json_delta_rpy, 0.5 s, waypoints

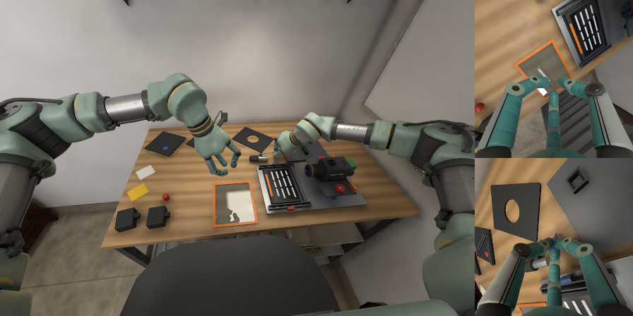R 637 -237 819, 49 20 -85, -79 -33 -52, 0, tips 0 -8 147, 6 5 146, -6 5 146. L 455 -12 949, 0 -34 -94, 0 -94 34, 20, tips 0 18 147, 16 -9 147, -15 -9 147. Base. Head -6 46. Camera 107 -9 1343, 69 -7 -72, -10 -100 0

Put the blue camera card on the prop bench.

{"right": {"position": {"x": 1.9, "y": 1.6, "z": -14.6}, "rotation": {"roll": 0.0, "pitch": -0.2, "yaw": -0.2}, "grip": 0.02, "thumb": {"thumb_x": 2.0, "thumb_y": 16.0, "thumb_z": -9.0}, "index": {"index_x": -13.0, "index_y": -11.0, "index_z": -9.1}, "middle": {"middle_x": 14.0, "middle_y": -11.0, "middle_z": -10.0}}, "left": {"position": {"x": -0.1, "y": -0.2, "z": 0.0}, "thumb": {"thumb_x": 0.0, "thumb_y": 0.1, "thumb_z": 0.0}, "index": {"index_x": -0.4, "index_y": 0.4, "index_z": 0.2}, "middle": {"middle_x": -0.4, "middle_y": 0.6, "middle_z": 0.1}}, "base": {"forward": 0.0, "left": 0.1, "turn_left": 0.0}, "head": {"pan": 0.0, "tilt": -0.1}}
